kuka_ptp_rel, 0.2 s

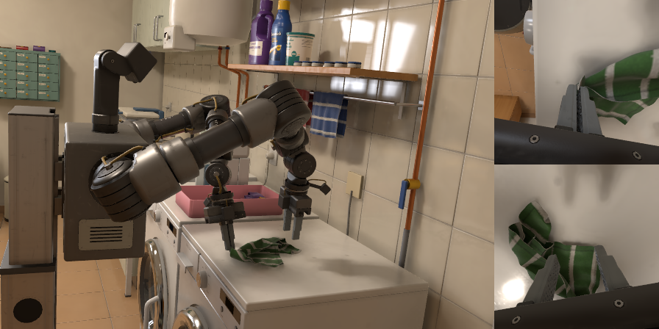R joints 122 5 -126 90 -49 30 -4, 568 -53 948, 5 13 -99, 3 -99 -13, 47. L joints 110 11 -108 128 -54 -7 115, 408 11 887, 14 -30 -94, 99 2 14, 3. Torso joints 637. Base. Camera -50 -1242 1375, 36 92 -18, 93 -35 8

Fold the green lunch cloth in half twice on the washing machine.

R: PTP_REL {A1 0.15, A2 -0.74, A3 -1.50, A4 1.70, A5 0.74, A6 0.03, A7 -6.68}
L: PTP_REL {A1 -0.02, A2 0.05, A3 -0.01, A4 0.00, A5 0.01, A6 -0.01, A7 -0.05}
L: GRIP(5.9)
